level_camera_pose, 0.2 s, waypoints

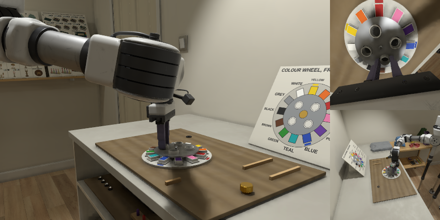R -10 219 784, 0 100 0, -29 0 -96, 27. Base. Camera 273, 0 15 99, 100 3 0
R497555446500600500471500404027 B500500500

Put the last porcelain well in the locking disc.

R497556446500600500471500404000
